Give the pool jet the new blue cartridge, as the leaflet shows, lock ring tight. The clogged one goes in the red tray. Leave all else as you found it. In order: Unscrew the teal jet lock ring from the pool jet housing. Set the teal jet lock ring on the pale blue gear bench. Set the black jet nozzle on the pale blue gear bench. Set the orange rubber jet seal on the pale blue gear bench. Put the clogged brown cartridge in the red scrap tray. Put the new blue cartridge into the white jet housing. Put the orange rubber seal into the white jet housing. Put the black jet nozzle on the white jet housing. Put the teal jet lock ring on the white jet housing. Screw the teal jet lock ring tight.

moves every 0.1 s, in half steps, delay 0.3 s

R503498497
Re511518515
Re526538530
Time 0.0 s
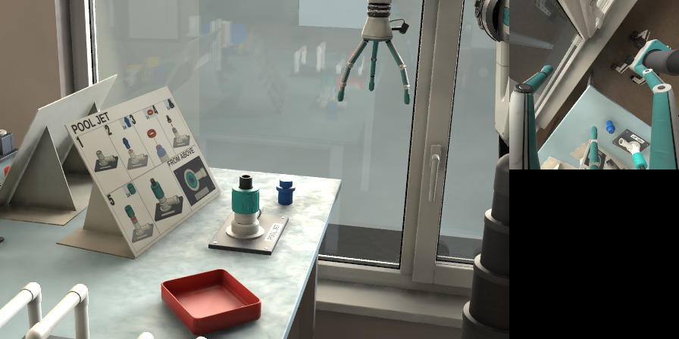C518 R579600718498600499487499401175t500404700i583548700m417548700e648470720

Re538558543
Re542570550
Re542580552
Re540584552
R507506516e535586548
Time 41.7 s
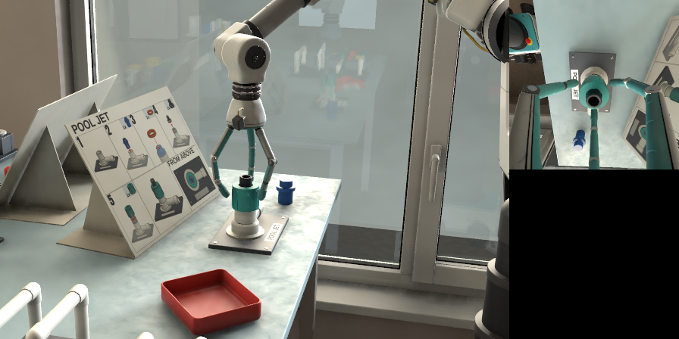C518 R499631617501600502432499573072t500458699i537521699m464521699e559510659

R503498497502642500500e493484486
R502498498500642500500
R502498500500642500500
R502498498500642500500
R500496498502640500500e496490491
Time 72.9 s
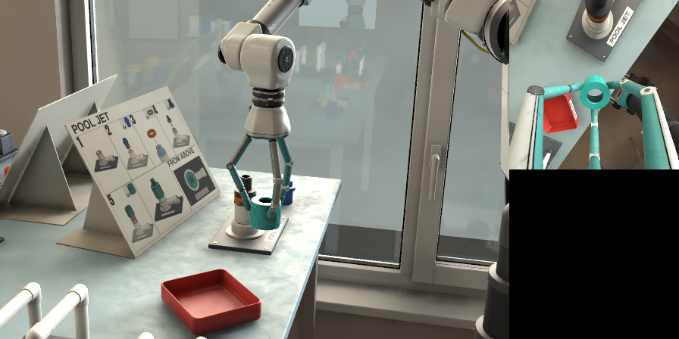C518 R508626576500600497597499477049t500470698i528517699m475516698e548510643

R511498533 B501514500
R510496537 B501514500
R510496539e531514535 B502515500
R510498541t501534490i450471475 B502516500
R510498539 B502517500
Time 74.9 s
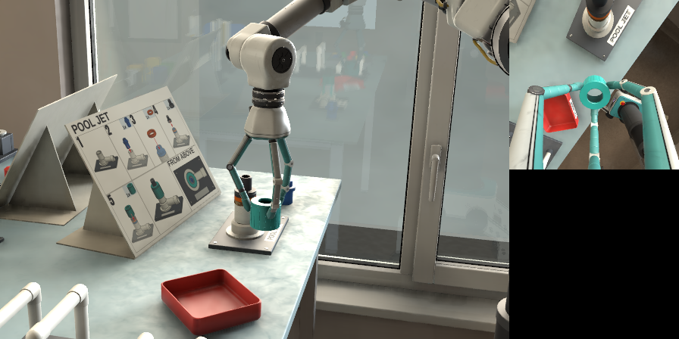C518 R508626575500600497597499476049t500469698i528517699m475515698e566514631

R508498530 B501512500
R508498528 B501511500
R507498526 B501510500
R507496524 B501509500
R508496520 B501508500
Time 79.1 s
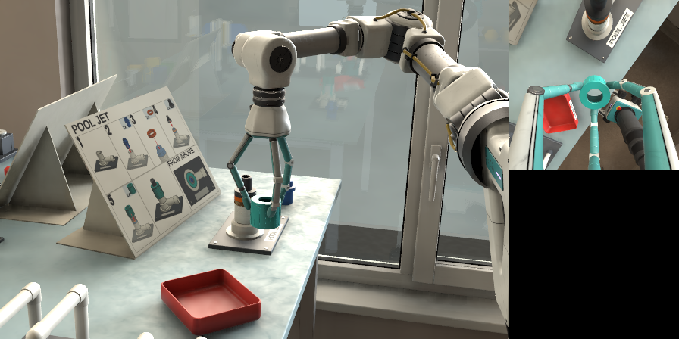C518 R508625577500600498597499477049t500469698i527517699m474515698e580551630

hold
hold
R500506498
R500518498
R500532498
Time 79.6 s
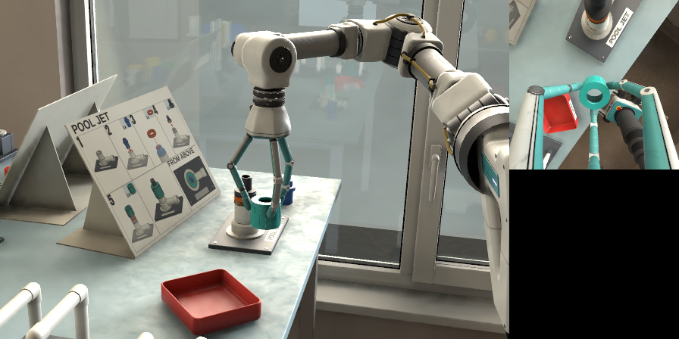C518 R508626577500600498597499477049t500469698i527517699m474515698e580552630

R500544498
R500556498t501534490i451470474m546476478
R500562498
R501562496
R503556497t501534490i452471476
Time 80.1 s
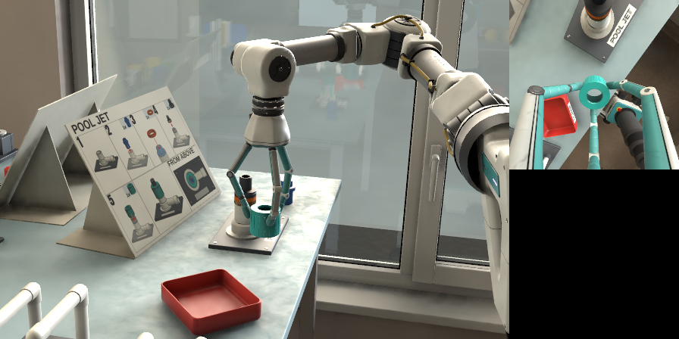C518 R508631577500600498597499477049t500469698i527517699m474515698e580553630

R503548497
R503536497e494518501
R502526498e498514502
R502518498e500516502
R502514498
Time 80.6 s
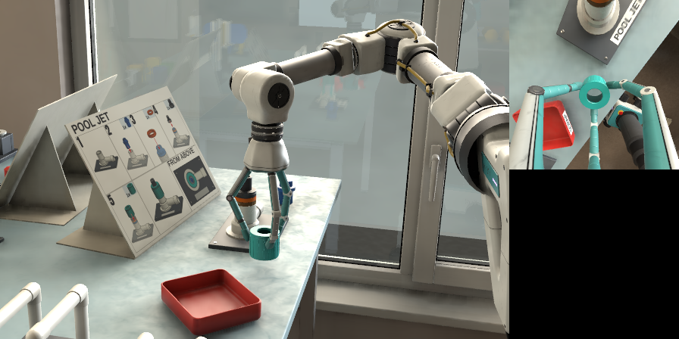C518 R508643576500600498597499477049t500469698i528516699m474515698e578555631

R502512498
R502510498
R503510497
hold
hold
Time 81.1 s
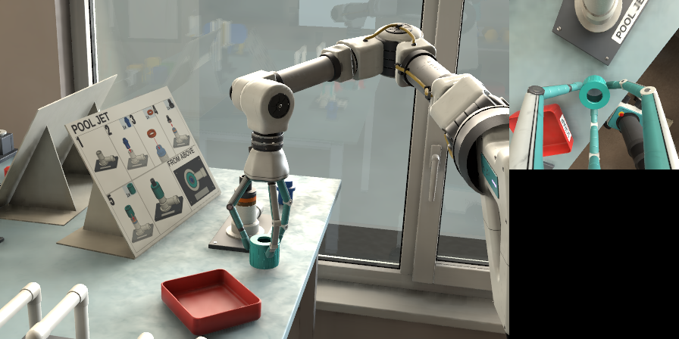C518 R508647577500600498597499477049t500469698i528516699m474515698e578557631

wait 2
R500500498
R500502498
R502502498
R502500498
hold
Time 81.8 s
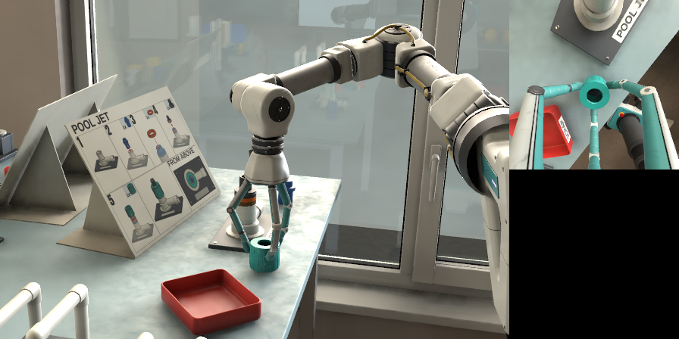C518 R508648576500600498597499477049t500469698i528516699m474515698e577558631

hold
R502500498
hold
hold
hold
Rt501526493i462478484m535481486
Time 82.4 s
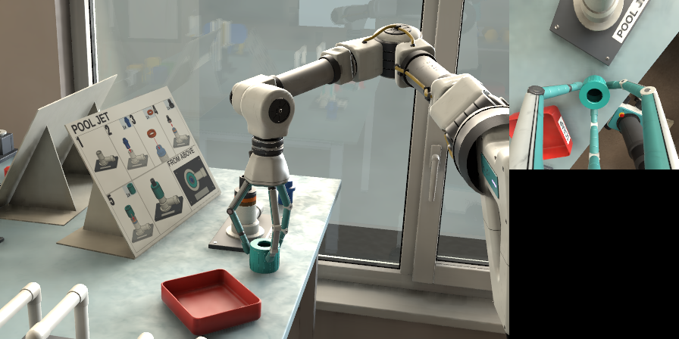C518 R508649576500600498597499477049t500469698i528516699m474515698e577558631

Rt500509499i486492497m512493497
Rt500499500i501500500m499500500
Rt500499500i501500500m499501500
R500500498t500499500i501501500m499501500
Rt500499500i501501500m499501500
Rt500495500i504502500m495503500
Rt500489500i508505500m490506501
Rt500492500i507504500
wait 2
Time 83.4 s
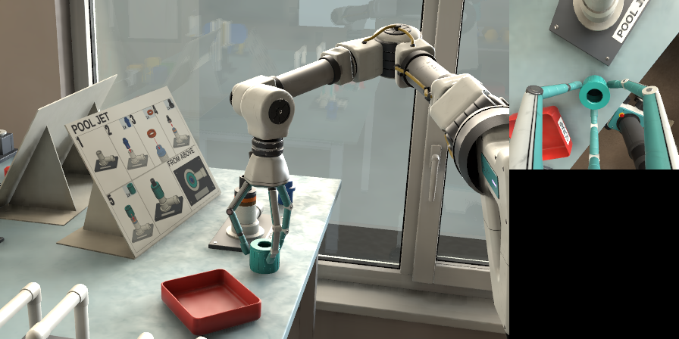C518 R508649577500600498597499477058t500464699i532518699m471517698e577558631

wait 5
R502496498
R503490497
R503480497
R503466497
R502454498
R500448498
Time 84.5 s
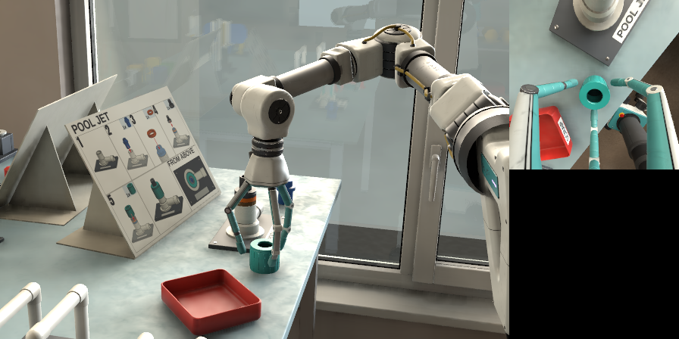C518 R508649576500600498597499477075t500456699i538522699m462522699e577558631

R500446498
R501452496
R502462498
R502474498
hold
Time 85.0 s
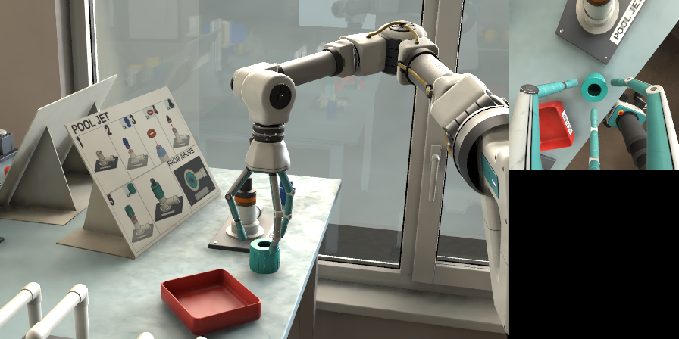C518 R508641576500600498597499476075t500456699i538522699m462522699e579556631

R500494498
hold
hold
R501490496502504500500t500505500i495497500m505497500
R501484496502510500500t500511500i491494500m509494500
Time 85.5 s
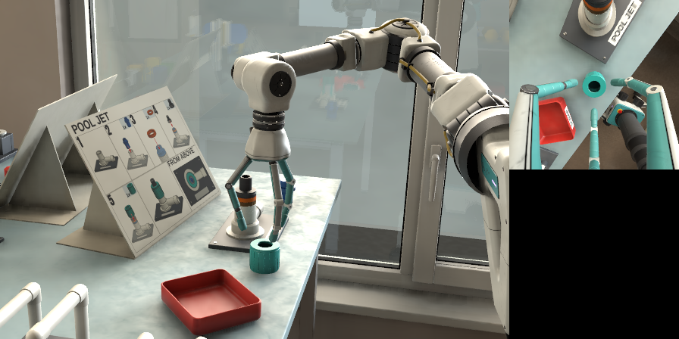C518 R508637577500600498597499477075t500456699i538522699m462522699e580555631

R501472496500516500500t500504500i494496500m506496499
R500462498500522500500t500517497i479488495m522488495
R500452498500530500500t500503501i498499501m502499501e502496498
R500442498500536500500t500508499i490495499m510495499e504494499
R500434500500542500500t500495502i507504503m492504503
R498430508500546500500m495503501
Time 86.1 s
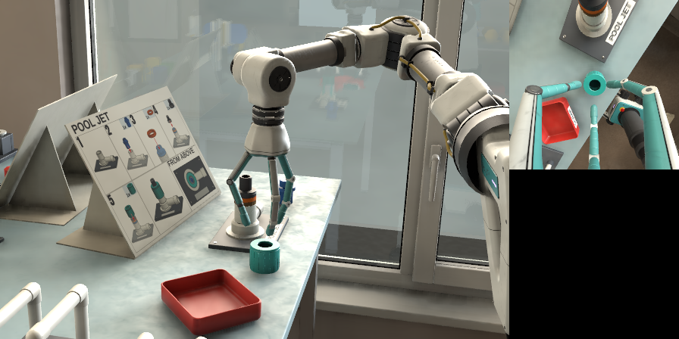C518 R508633576500600498595499470049t500467698i527515698m474515698e579553630

R496432520500548500500
R492440535500548498500
R489454549500550498500t500499500
R486468563500550500500
R485482568500550500500
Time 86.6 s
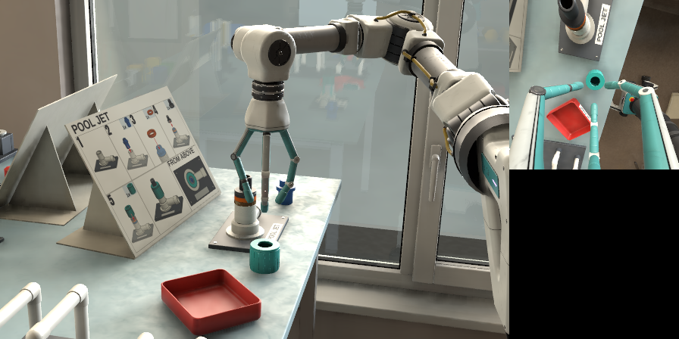C518 R507621578499600498583499444050t500468700i527516700m473516700e581551630

R483490570502548500500
R483496570502548500500e509518506
R483498570502548500500e507518506
R482496572500550500500e507518506
R484494572500550500500e507516506
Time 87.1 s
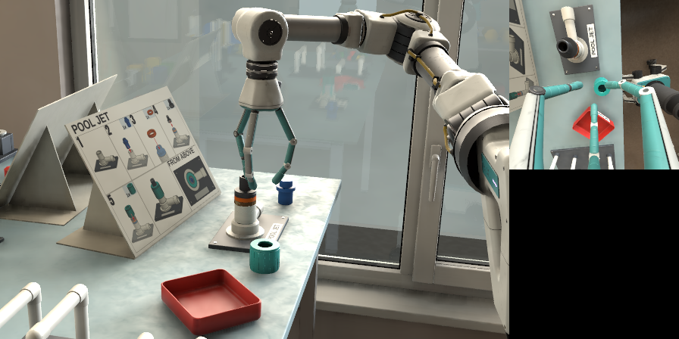C518 R503615591499600498557499418051t500467700i527516700m472516700e584551631

R483496568502548500500
R483496560502544500500
R485498552502538500500
R488498545502532500500
R492498535502526500500
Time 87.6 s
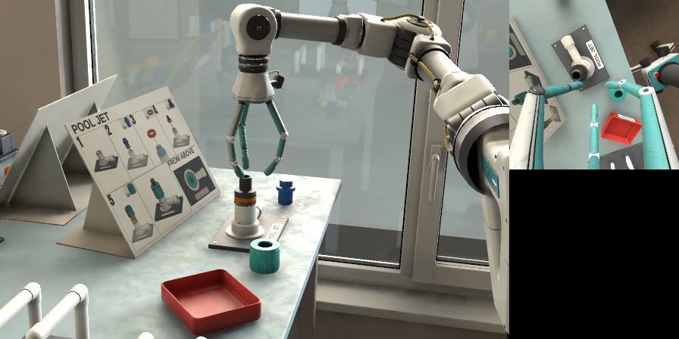C518 R500615605499600498530498404051t500467700i527516700m472516700e585554632

R496496526502520500500
R499496516
R501496506500506500500
hold
hold
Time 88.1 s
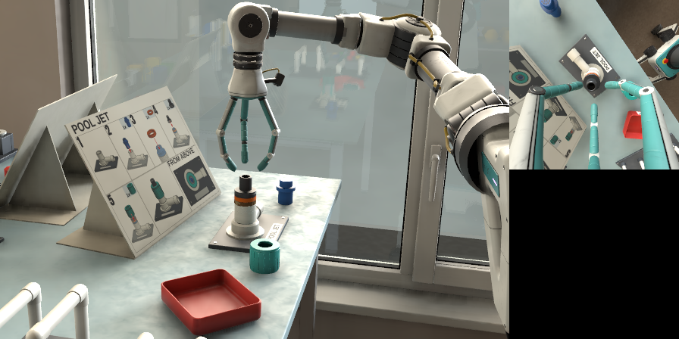C518 R497615614499600499508499400051t500467700i527516700m472516700e585554632

hold
R500504498t500505500i496498500m504498500
R502512498t500510498i487493497m512493497
R502524498t500502500i498499500m501499500
R502532498t500506499i493496498m507496499
R502538498t500498501i505502501m496502501
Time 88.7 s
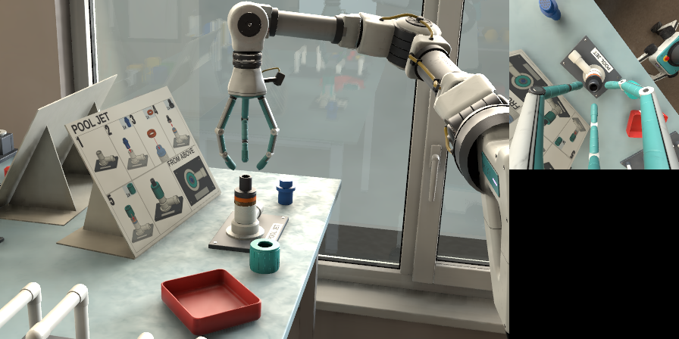C518 R497615615499600499505499400049t500469700i527515700m473516700e585554632

R502538498m498501501
R502534498
R504526499
hold
R502506498
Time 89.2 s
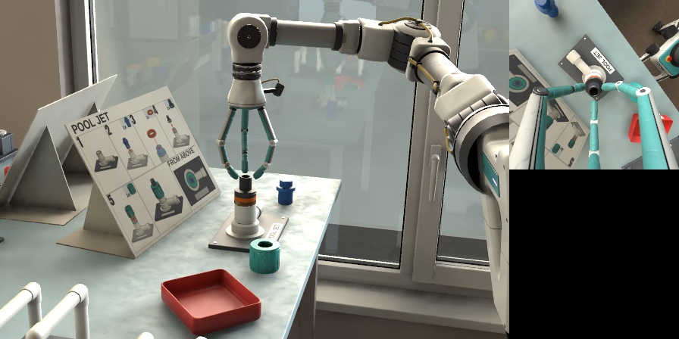C518 R497623616499600499505499400040t500473699i523513699m477513699e586556632

hold
hold
hold
Rt500503500i498499500m503498500
Rt500508500i493496500m508496500
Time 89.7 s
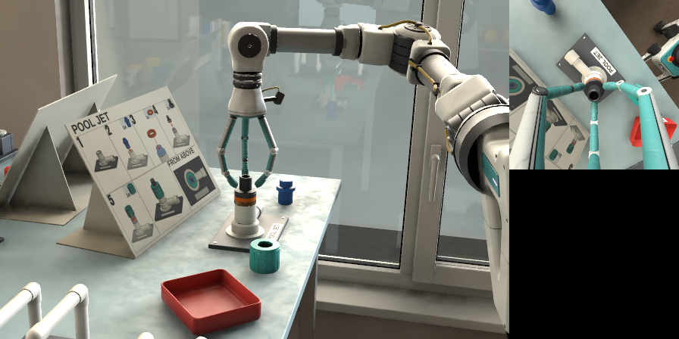C518 R497626616499600499505499400041t500473700i524513699m477514700e586557632

Rt500512500i490495500m511494500
Rt500511500i490495500m509495500
R503498497t500505500i496498500
Rt500504498i495497498m506496497
Rt500510496i487492495m514491494
Rt500516493i480488491m521487490
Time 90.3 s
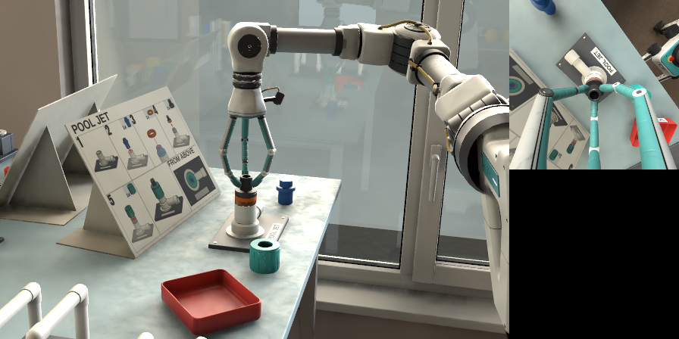C518 R497626616499600499505499400023t500483700i516509700m485509700e586557632

Rt500517494i479488491m521487491
Rt500516494
Rt500515495
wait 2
R500494498
R500492498
R498490498
R500486498
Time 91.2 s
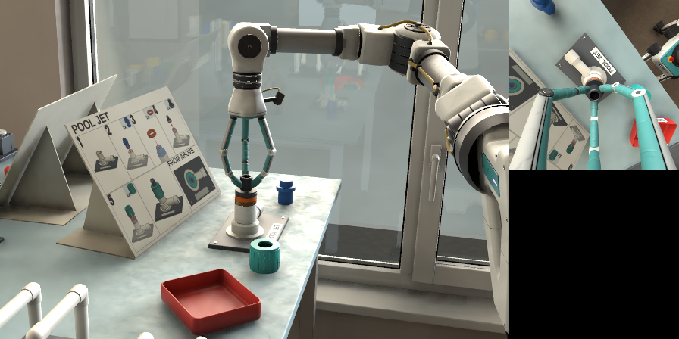C518 R497626616499600499505499400020t500484699i515509699m486509699e586557632

R500484498
R500480498
R500478498
R500474498
R503476497
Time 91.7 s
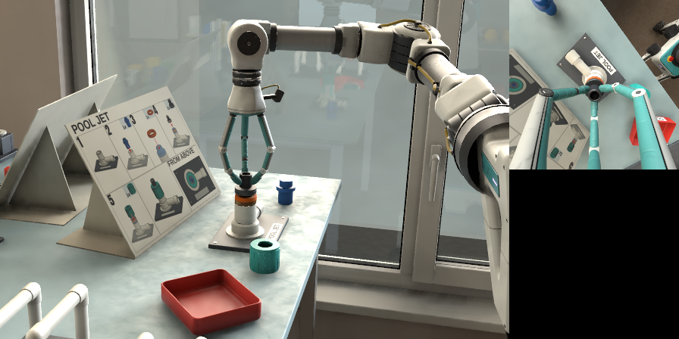C518 R497624616499600499505499400020t500484699i515509699m486509699e586556632

R505476497
R505480497
R503482497
R502484498
R500488498
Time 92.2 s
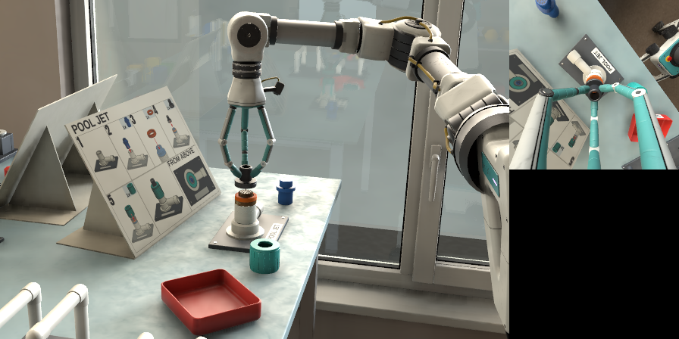C518 R497620616499600499505499400020t500484699i515509699m486509699e586555632

R500490498
hold
hold
hold
R500498490
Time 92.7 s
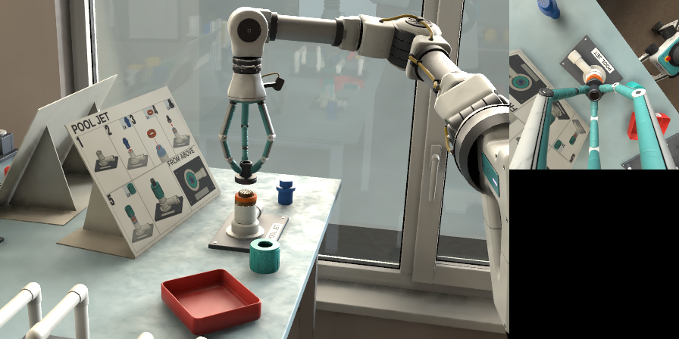C518 R497618616499600499505499400020t500484699i515509699m486509699e586554632

R494498482
R488498471e480496496
R480496461
R472496449i479488491m522488491
R466496437
R461496426
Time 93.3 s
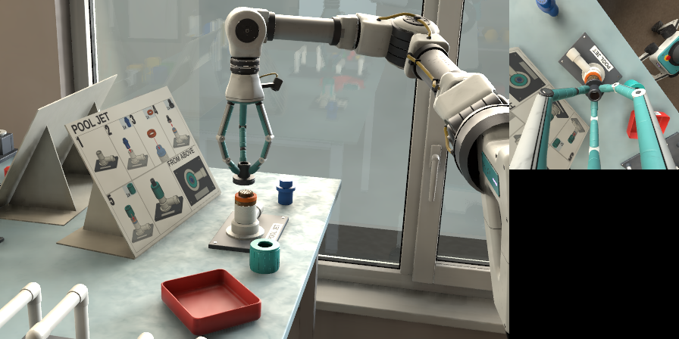C518 R495618613499600499505499400020t500484699i515509699m486509699e584553631

R456496419
R455496417
R453500416
R454510420e435482470
R459524426
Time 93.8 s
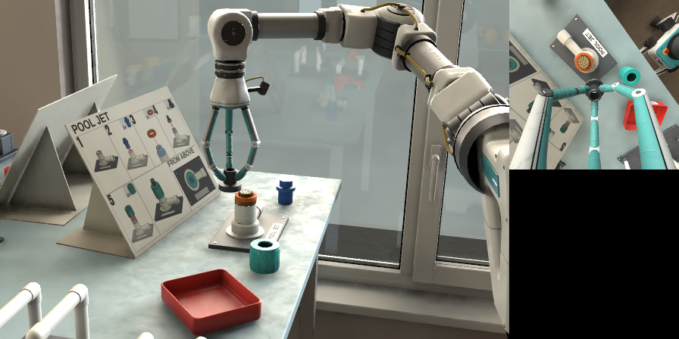C518 R487618599499600499505499400020t500484699i515509699m486509699e573545626

R466546441
R476564460
R487580477
R496586489
R501586494t500514496i478489491m521487491e488534508
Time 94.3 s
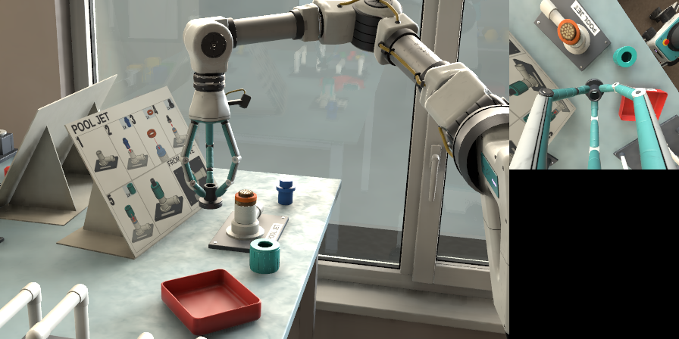C518 R479622587499600499505499400020t500484699i515509699m486509699e563542621

R505580495e488536508
R503570497e490534508
R503560497
R502546498
R502536498
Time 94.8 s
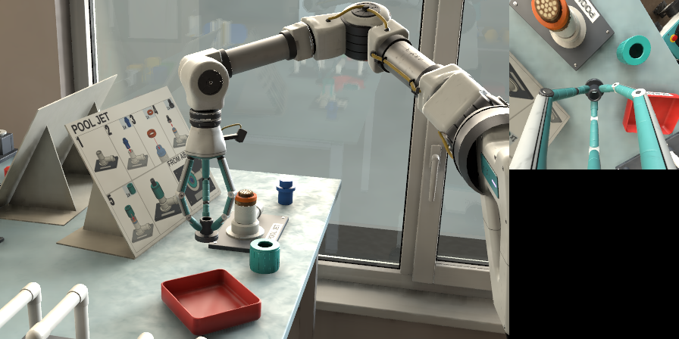C518 R478639585499600499505499400020t500484699i515509699m486509699e558546621

R502524498
R500516498
R500512498
R500510498
R502510498
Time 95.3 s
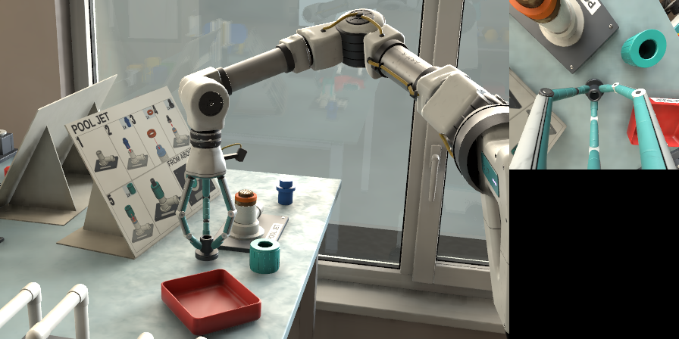C518 R478648585499600499505499400020t500484699i515509699m486508699e557550621

R502508498
R502506498
hold
hold
Rt500511497i484491494m516491494
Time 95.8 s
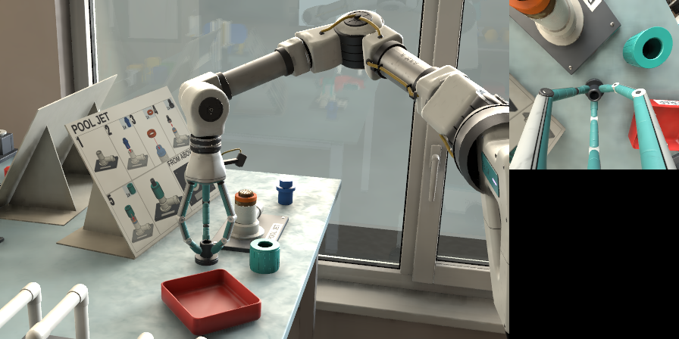C518 R478650585499600499505499400020t500484699i515509699m486508699e556551621

Rt500504499i495497498m506497498
Rt500499500i501500500m499500500
Rt500499500i501501500m499501500
Rt500498500i501501500m499501500
Rt500498500i501501500m498501500
Rt500495500i505503500m495503500
Rt500489500i509505500m490505500
Rt500485500i513507500m487507500
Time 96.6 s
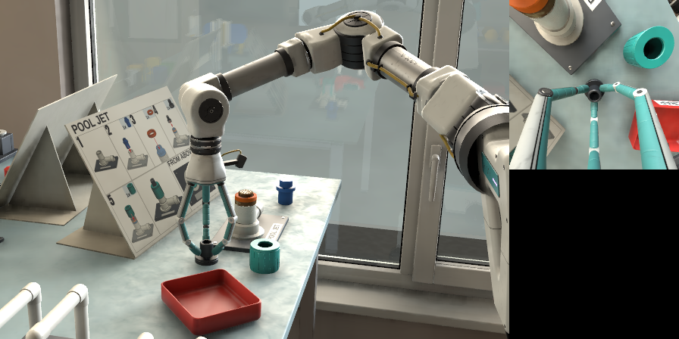C518 R478651585499600499505499400025t500482699i517510699m484510700e556551621

hold
Rt500494500i505503500
Rm498501500
hold
hold
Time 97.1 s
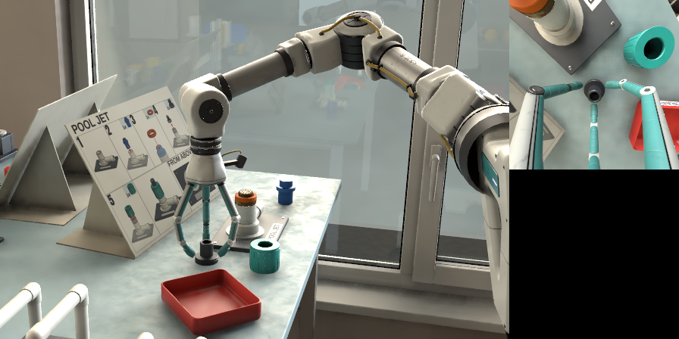C518 R478651585499600499505499400056t500465699i530517699m470517700e556551621

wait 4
R500494498
R500486498
R500472498
R502458498
R502450498
R504450499
R502454498e508494502
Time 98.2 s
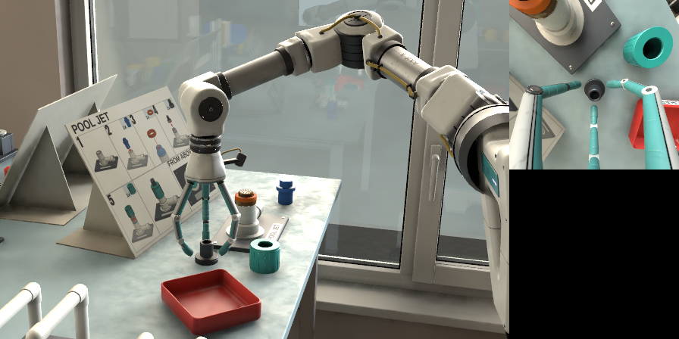C518 R478650585499600499505499400059t500464699i531518699m469518700e556550621

R502466498e505502503
R502480498e503504503
hold
hold
hold
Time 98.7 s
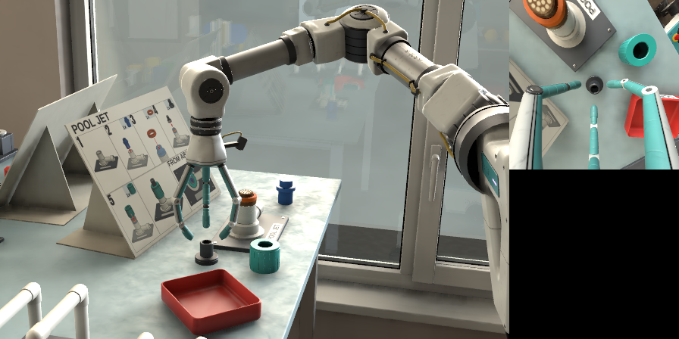C518 R478641585498600499505499400059t500464699i531518699m469518700e558548621

hold
R500492498
R500484498
R500470498
R500460498
R502450498
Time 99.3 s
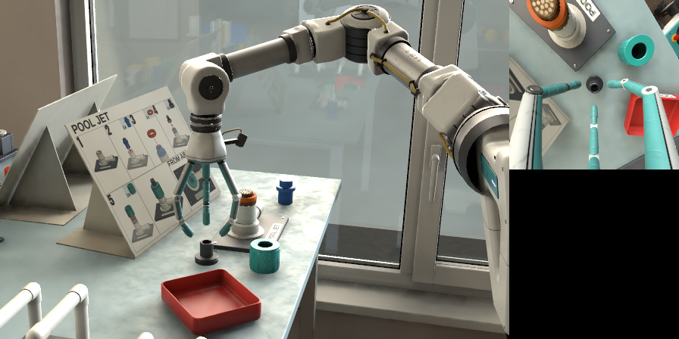C518 R478640585499600499505499400059t500464699i531518699m469518700e558547621

R504442501
R507434504
R510430510
R520438523e528498512
R527452537
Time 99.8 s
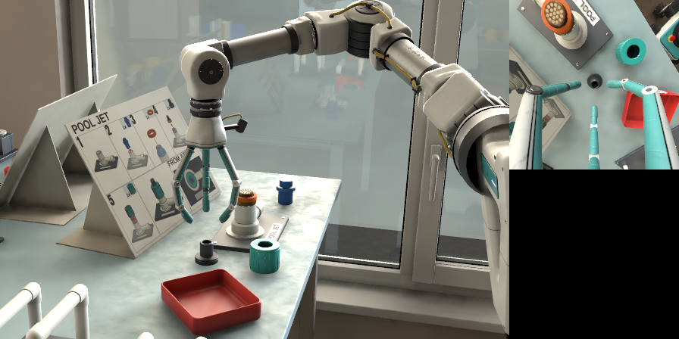C518 R478632585498600499505499400059t500464699i531518699m469518700e560545621

R535470548
R539484557
R542492562
R541496564
R541496564
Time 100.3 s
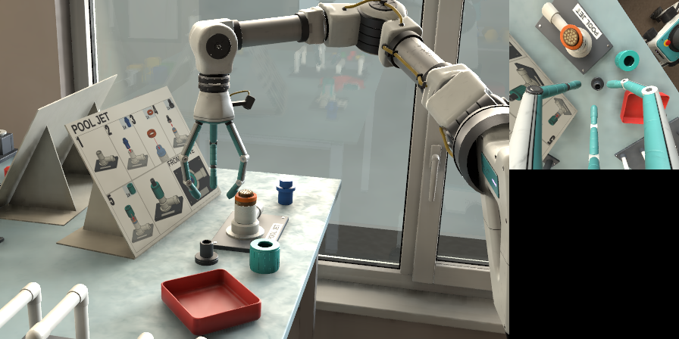C518 R483622593498600499505499400059t500464699i531518699m469518700e568544624

R540498562
R542498562e550536523
R542498562e546542522
R541504558
R534514550
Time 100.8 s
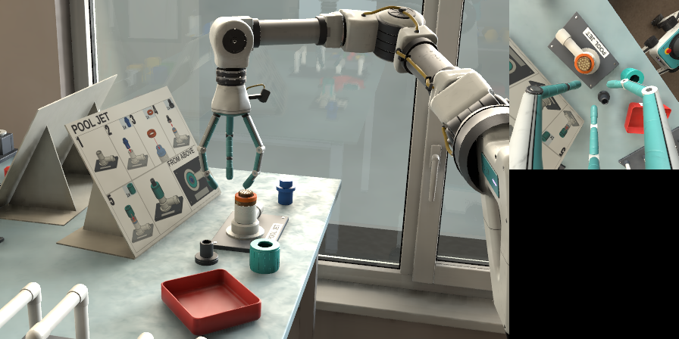C518 R490622605498600498505498400059t500464699i531518699m469518700e576549628

R526526532
R515532517
R507532506
R504526501
R504520499
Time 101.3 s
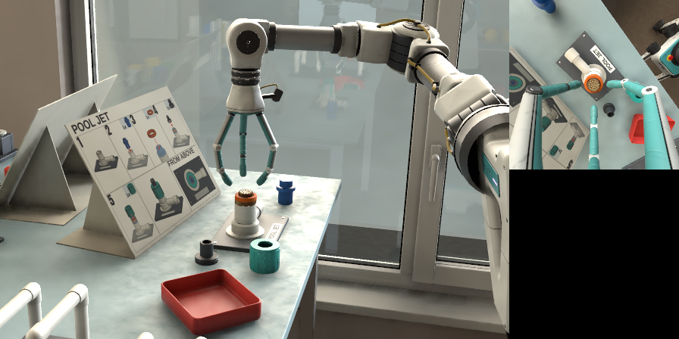C518 R496624615498600498505499400059t500464699i531518699m469518700e585556632

R504514499
R503512497
R503510497
R503510497
R502510498
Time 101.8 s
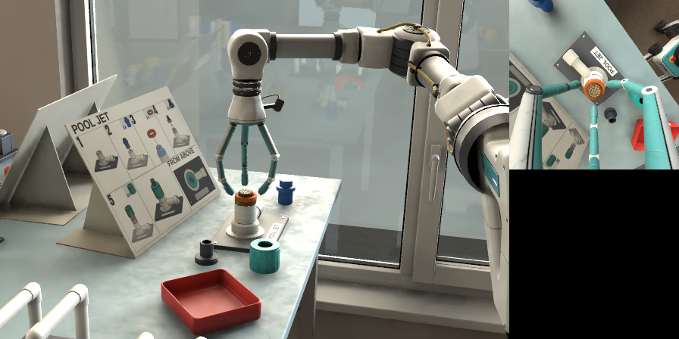C518 R497630616499600499505499400059t500464699i531518699m469518700e586558633

R500510498
R500510498
hold
hold
hold
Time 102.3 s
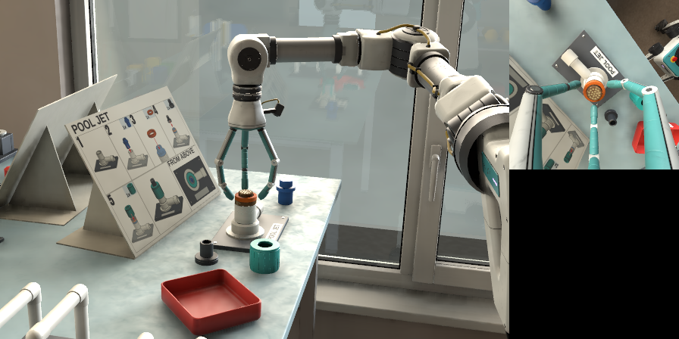C518 R497632616499600499505499400059t500464699i531518699m469518700e586559633

hold
R503498497t500505500i496498500m505497500
R503500497t500511500i491495500m510494500
Rt500512500i490494500m510494500
Rt500503499i495497499m505497499
Rt500506498i491495497m509495497
Rt500510497i486492496m514492495
